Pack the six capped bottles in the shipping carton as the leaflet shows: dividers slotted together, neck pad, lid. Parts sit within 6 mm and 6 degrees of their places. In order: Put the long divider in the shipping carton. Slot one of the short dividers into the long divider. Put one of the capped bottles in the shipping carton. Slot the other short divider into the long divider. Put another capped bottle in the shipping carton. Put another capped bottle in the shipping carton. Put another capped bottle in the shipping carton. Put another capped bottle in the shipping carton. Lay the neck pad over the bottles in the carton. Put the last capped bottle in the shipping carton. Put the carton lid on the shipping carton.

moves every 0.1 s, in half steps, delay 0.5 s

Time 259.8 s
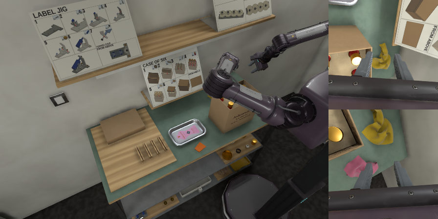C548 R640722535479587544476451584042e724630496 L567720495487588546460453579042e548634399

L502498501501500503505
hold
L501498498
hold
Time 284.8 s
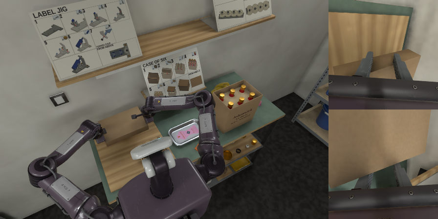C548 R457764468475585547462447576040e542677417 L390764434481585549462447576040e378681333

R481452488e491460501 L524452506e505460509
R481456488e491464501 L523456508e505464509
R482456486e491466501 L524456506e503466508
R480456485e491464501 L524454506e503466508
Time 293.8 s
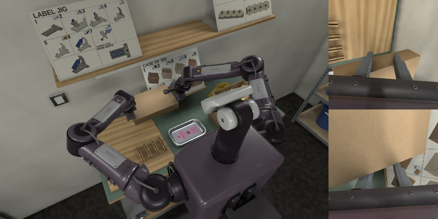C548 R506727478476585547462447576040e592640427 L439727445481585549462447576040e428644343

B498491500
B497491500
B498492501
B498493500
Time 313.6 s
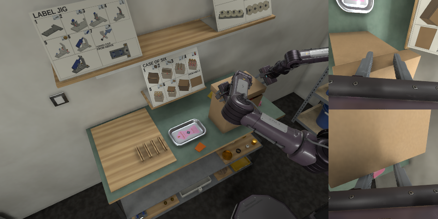C548 R642728507474584547462446575040e728641456 L575728473480585550462447576040e562644373

R481506488498496506500 L525504506
R481506488 L524504506
L524502506
R480500485 L524500506
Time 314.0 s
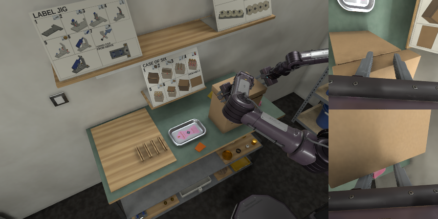C548 R644731508473584547462446575040e730643456 L578730474479584550462446575040e564645375

hold
hold
hold
hold
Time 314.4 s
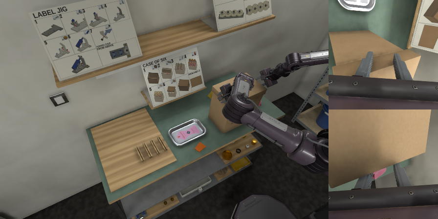C548 R645733508473584547462446575040e730644456 L578732474479584550462446575040e564646375

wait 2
R481496488 L522496505
R479498487499496506500 L523496508
R479498487 L523498508
R479498487 L524500506504504495500
R479500487 L522500505
R480502485 L522502505
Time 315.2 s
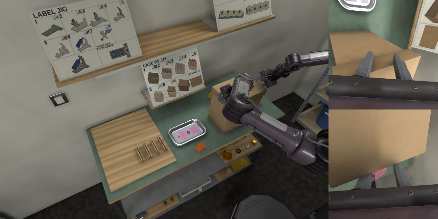C548 R645734508473584547462446575040e730644456 L578733474479584550462446575040e564647375

R480502485 L524502506
R480502485 L524502506
R480502485 L524502506
R480504485 L524504506
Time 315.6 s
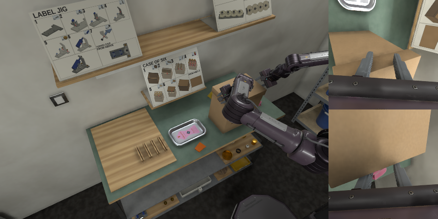C548 R645734509472584548462445575040e730644456 L578733474478584550462446575040e564647376

R479506487 L524506506
R479506487 L523506508
R479504487 L523506508
R478506484 L524506506
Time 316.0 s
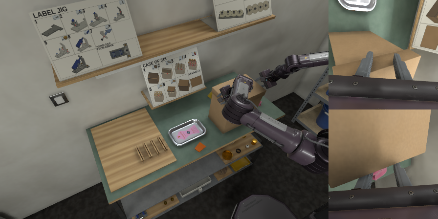C548 R645736509472584548462445575040e730645457 L578735474478584550462446575040e564648376

R480506485 L524506506
R480506485 L524506506
R480506485 L525506506
R480506485 L525506506
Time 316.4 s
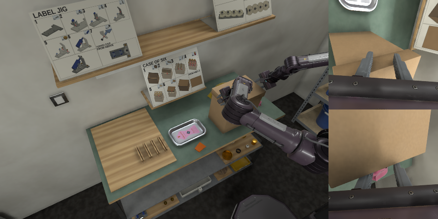C548 R645738509472584547462445575040e729646457 L578737474478584550462446575040e564649376

R479506487 L525504506
R479506487 L524504506
R480504485 L524506506
R480504485 L525504506
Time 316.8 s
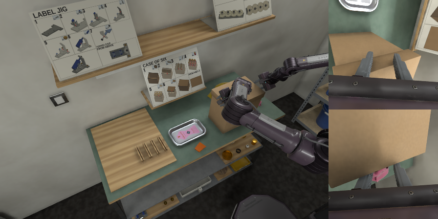C548 R644741509472584548462445575040e729648457 L578740474478584550462446575040e564650377

R480504485 L525502506
R480502485 L524502506
R480500485 L524500506
R478498484 L524500506
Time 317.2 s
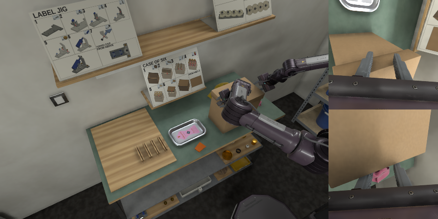C548 R644743509472584548462445575040e728649457 L578742474478584550462446575040e564652377

R478498486
R479500487 L523498508
L523500508
R479502487
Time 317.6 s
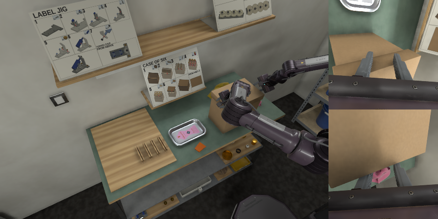C548 R645745509472584548462445575040e728650457 L578744474478584550462446575040e564653377

hold
hold
hold
hold
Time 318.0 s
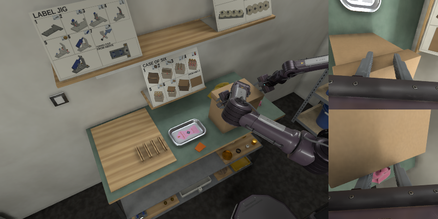C548 R645745509472583548462445575040e727650457 L578744474478584550462446575040e564653377

hold
R483502489 L522500505
R485502489 L518500503
R489502491 L514498502
R492500492 L511498500
R496498494 L507498499
R502498496498498504512 L503498497501502498512
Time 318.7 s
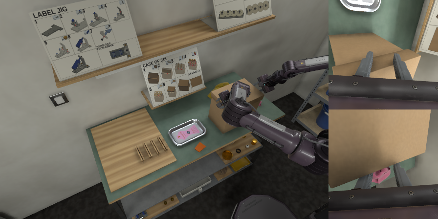C548 R645745509472583548462445575040e727650457 L578744474478584550462445575040e564653377

R506494496 L499494491
R513488495500500500525 L495488487501502498525
R520482493 L491482481
R524476490500500500521 L489476474500500500537
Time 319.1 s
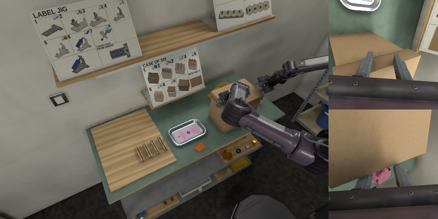C548 R645746509471583547462445575040e728650457 L578745474480584551462445575040e564653377

R528472490 L490472467
R531468489500500500506 L492468468500500500540
R532468485 L493468466500500500537
R534468482500500500507 L494470463500500500530
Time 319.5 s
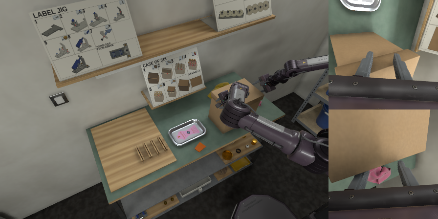C548 R647744508470583546462445575065e732649457 L577742472481584552462445575040e562652373

R537470474 L496472457
R540472467500500500506 L499474452500500500507e486484466
R542474463 L502474444
R542476462500500500507 L505476441500500500507
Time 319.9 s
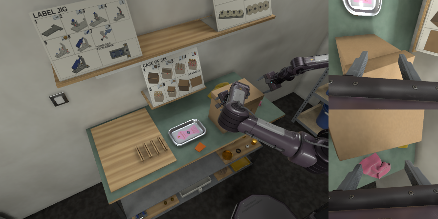C548 R653737506470584546462445575083e740646455 L575736465481584551462445575075e558649366

R543476460 L506476440
R543476460500500500507 L503474441500500500507
R543476460 L503476441
R541476459 L505476441
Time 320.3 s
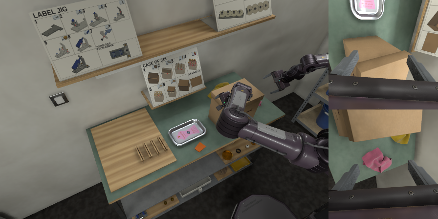C548 R661732501470583546462445575096e748644452 L575731457481583552462445575096e555646359

R537478464e539516475 L506478446e496494459
R532480470 L504482456
R522486479 L501488468
R513492486 L501492483
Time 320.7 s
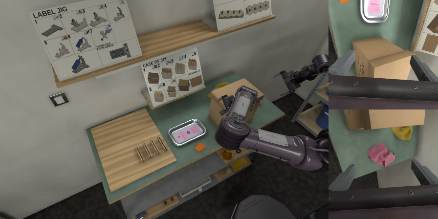C548 R671727493470583546462445574110e760643447 L576725444481583552462445575110e552645348

R507496494 L499496493
hold
hold
L502498496
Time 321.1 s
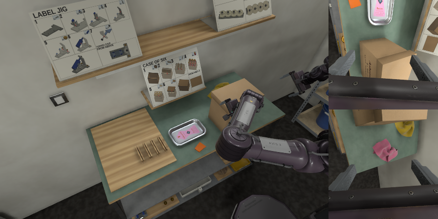C548 R679722485470583546463445574110e771646440 L577721432481583552462445575110e550645336

hold
hold
hold
hold
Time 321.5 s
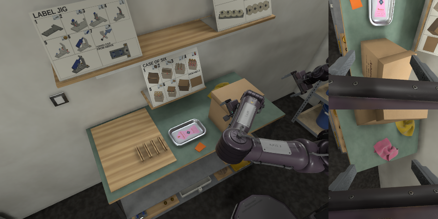C548 R680721485470583546462445575110e772647439 L577721432481584552462445575110e550645335

R499500497 L500500500
R498500499 L500500500
hold
hold
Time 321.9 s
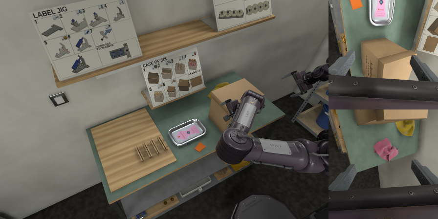C548 R680721485470583546462445575110e772647439 L577720431481584552462445575110e550645335

hold
hold
hold
hold
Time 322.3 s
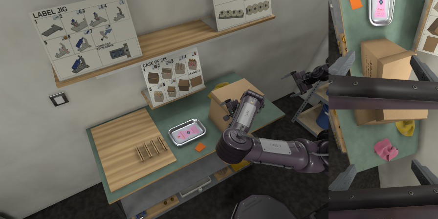C548 R679722485470583546462445575110e772646439 L576721432481584552462445575110e550645335

hold
hold
hold
hold
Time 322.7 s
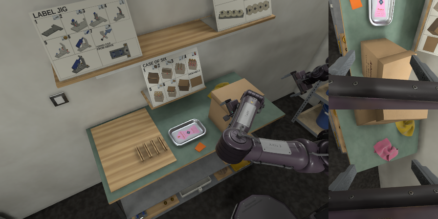C548 R679722485470583546462445575110e772646439 L577720432481584552462445575110e550645335

hold
hold
hold
hold
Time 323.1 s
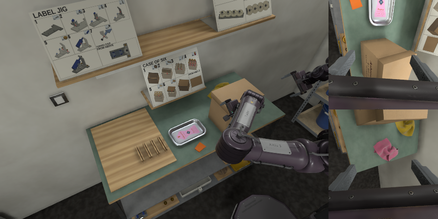C548 R679722485470583546462445575110e772646439 L577721432481584552462445575110e550645335

done
